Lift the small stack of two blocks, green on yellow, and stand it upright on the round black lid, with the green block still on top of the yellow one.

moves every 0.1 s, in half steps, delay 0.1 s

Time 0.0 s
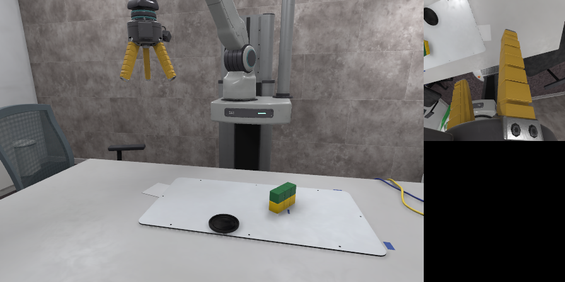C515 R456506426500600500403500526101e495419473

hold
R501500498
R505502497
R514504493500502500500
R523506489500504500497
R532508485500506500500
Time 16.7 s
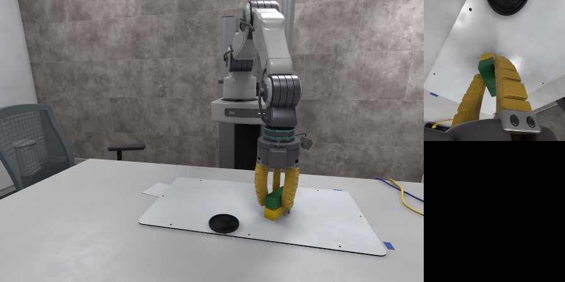C515 R534572378500600500430500571035e531468429

hold
R499502502
hold
R499498502
hold
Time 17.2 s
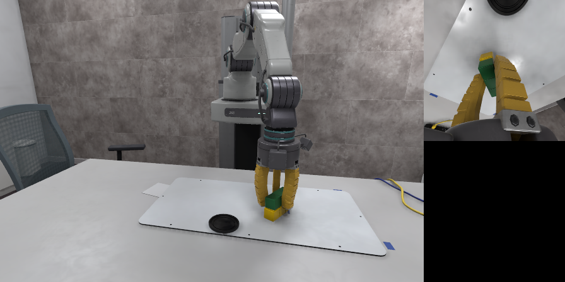C515 R534572378500600500430500571035e531468429

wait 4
R497500500
R496500499500500500508
R496500499
R497500500500500500514
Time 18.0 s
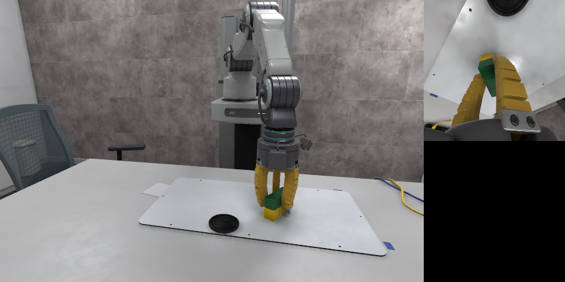C515 R534572378500600500430500571035e531469429

R497500500500500500503
R497498500500500500513
R499498502
hold
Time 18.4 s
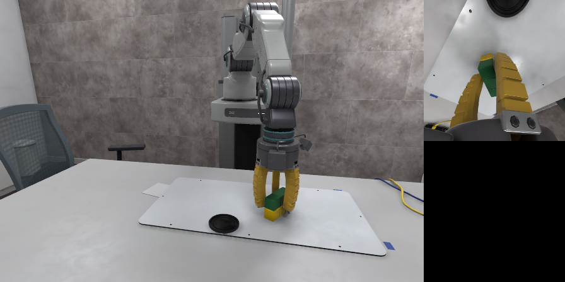C515 R534573378500600500430500571046e531469429

hold
hold
hold
hold
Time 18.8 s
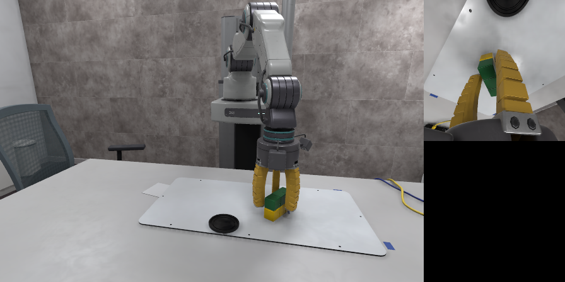C515 R534573378500600500430500571054e531469429

hold
R499502502
R499506502
R500510500
R500510500
R499510502
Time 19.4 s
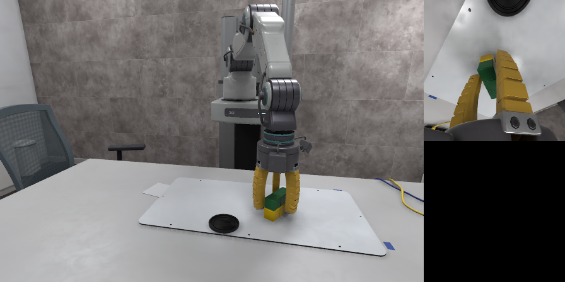C515 R534574378500600500430500571054e531471429

R497508500
R497508500
R499508502
R500506500
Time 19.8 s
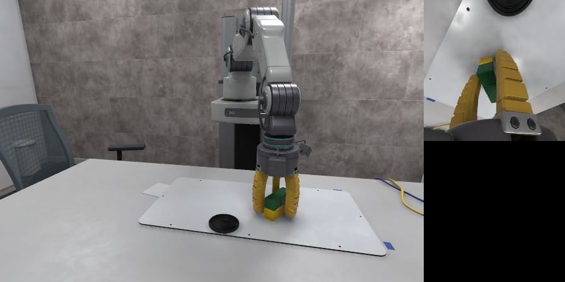C515 R534576378500600501430500571054e531472428

hold
R499502502
hold
hold
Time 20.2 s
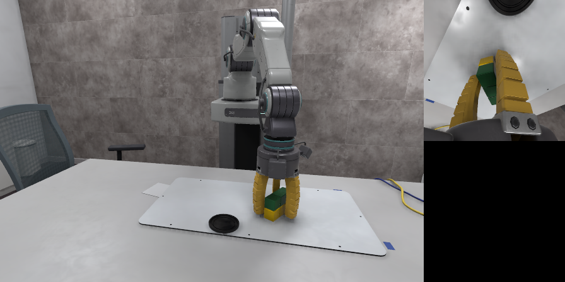C515 R534577378500600500430500571054e531473428

hold
R499500502500500500492
R497500503500500500486
hold
R497498500
hold
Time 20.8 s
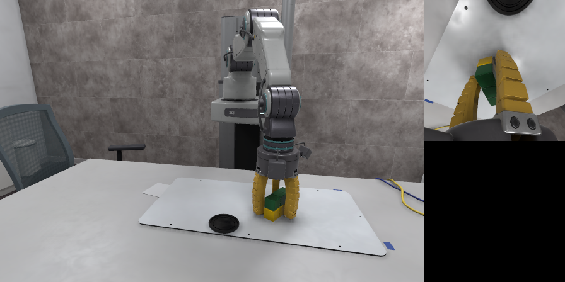C515 R534577378500600500430500571052e531473428

hold
hold
R499498502500500500494
hold
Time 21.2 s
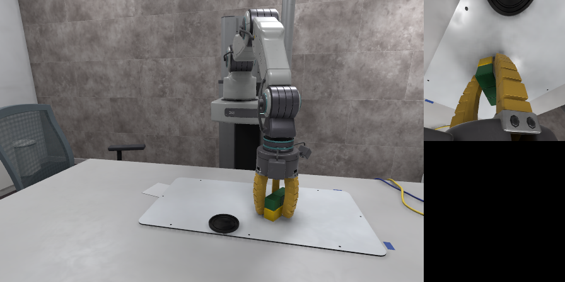C515 R534577378500600501430500571039e531473428

hold
hold
R499500502500500500490
R499500502500500500490
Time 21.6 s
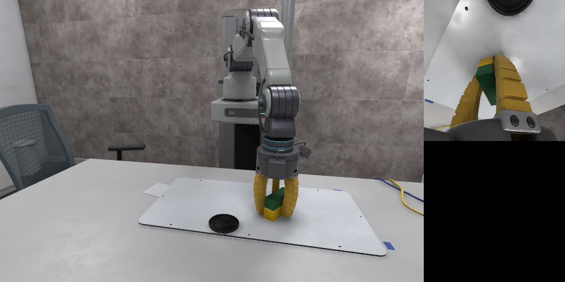C515 R534577378500600501430500571038e531473428

hold
R499500502500500500495
hold
hold
hold
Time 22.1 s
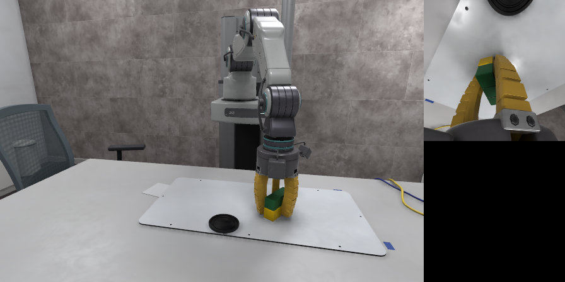C515 R534577378500600500430500571036e531473428

hold
hold
hold
R497498500
R497496500
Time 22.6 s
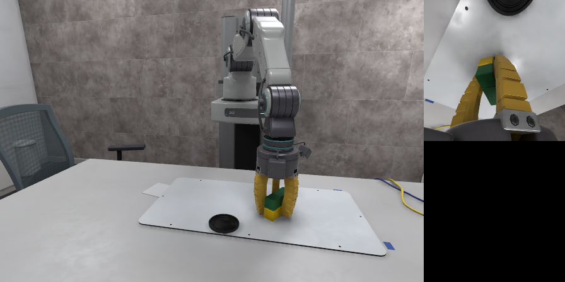C515 R534577378500600501430500571036e531473428

R497492500
R499490502
R499488502
R497488500
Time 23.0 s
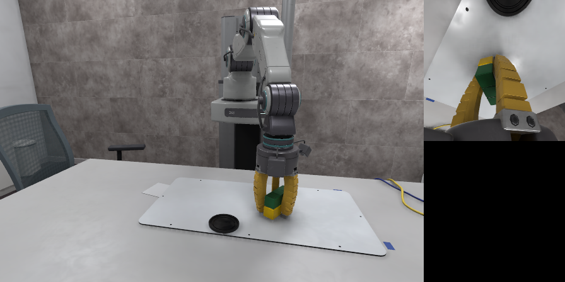C515 R534576378500600501430499571036e531472428

R497488500
R499490502
hold
R499496502
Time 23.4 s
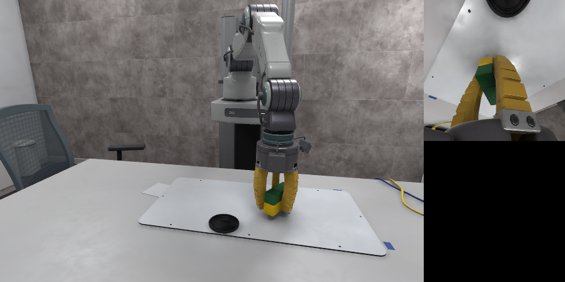C515 R534574378500600500430500571036e531470429

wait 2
R497498500
R494498500
R490498499
R487498497
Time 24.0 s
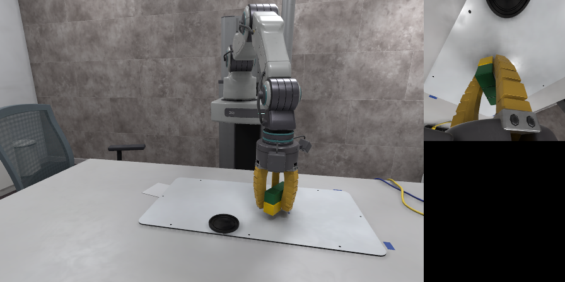C515 R533573378500600501430499571036e531470429

R483498495
R478498494
R474496493
R474496493
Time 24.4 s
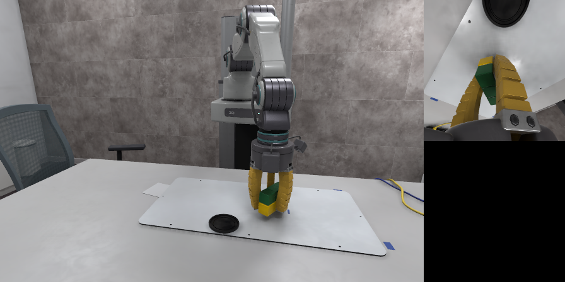C515 R530573377500600501430499571036e529471429

R473498492
R470498492
R468498491
R467498492
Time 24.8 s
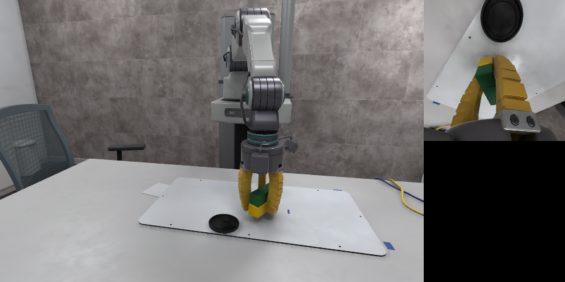C515 R524573375500600501430499571036e525473428

R465500491
R465500491
R467498489
R468498491
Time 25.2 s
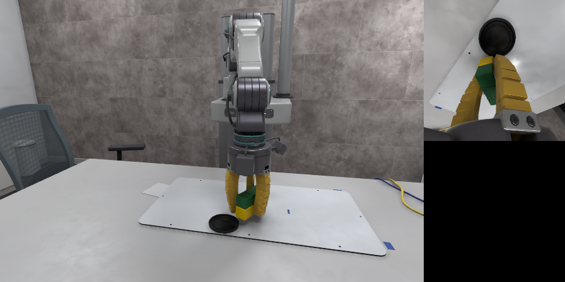C515 R517573373500600501430499571036e521476428

R468502491
R468502491
R473500492
R473500492
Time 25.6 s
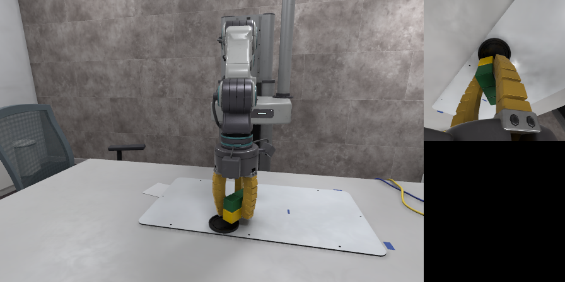C515 R510573370500600501430499571036e517480428

R475500492
R478502494
R481502497
R484502497
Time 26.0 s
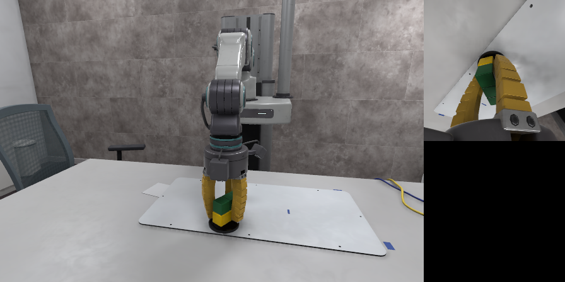C515 R505573369500600501430500571036e514485428

R490500496
R494500500
hold
hold
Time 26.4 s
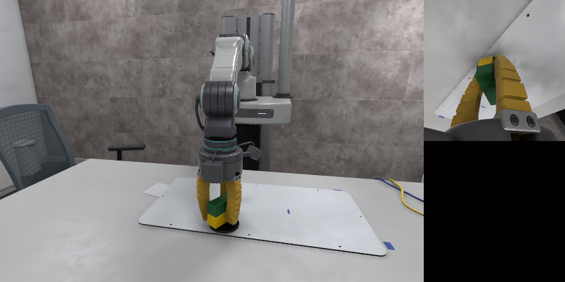C515 R503574368500600501430500571036e513487428

hold
R500500500
R500502497
hold
R500502500
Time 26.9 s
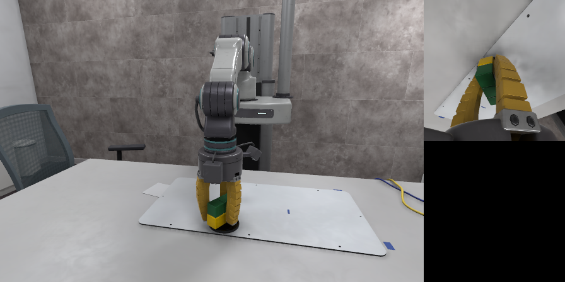C515 R503575367500600501430500571036e513489428

hold
R499504502
hold
hold
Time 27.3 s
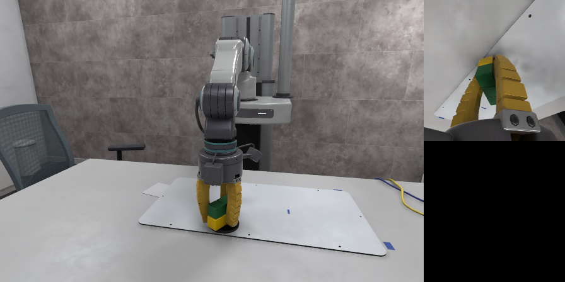C515 R503575368500600501430500571036e513490428

R499500502
hold
hold
hold
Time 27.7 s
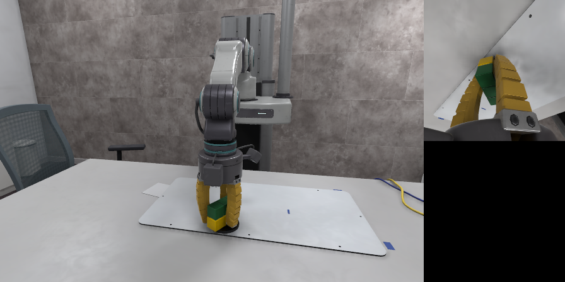C515 R503575367500600500430500571036e513490428

R500500503500500500515
hold
R500500500500500500507
R500500500
hold
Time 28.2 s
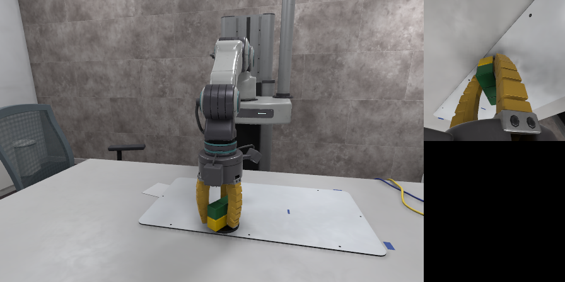C515 R503576367500600500430500571049e513490428

R499498502
hold
hold
hold
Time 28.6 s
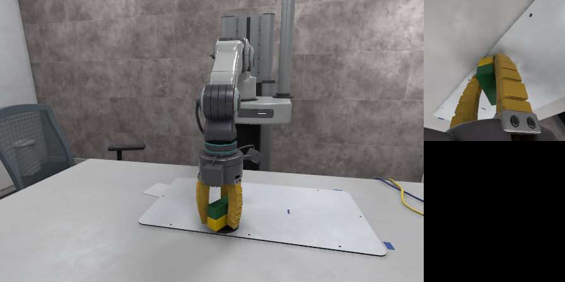C515 R503576368500600500430500571043e513490428

hold
R499498502500500500508
hold
hold
hold
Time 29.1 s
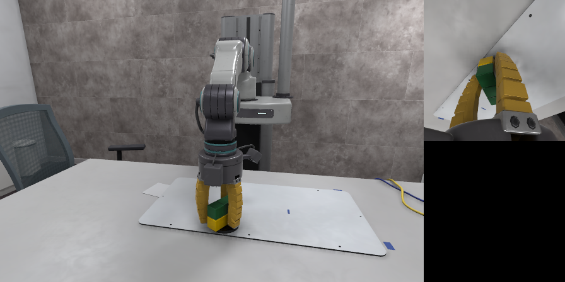C515 R503575368500600501430500571052e513490428

R499500502500500500511
R499498502
R499496502500500500514
R500492500
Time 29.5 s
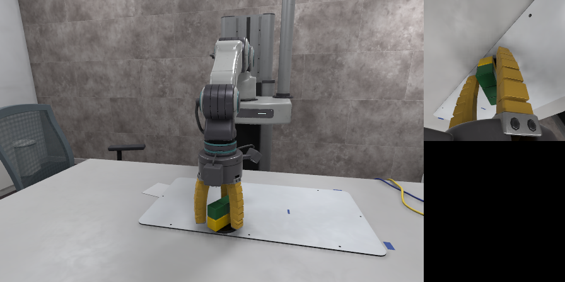C515 R503575368500600501430500571067e513490428

R500488500500500500510
R499482502
R499474502500500500509
R499468502
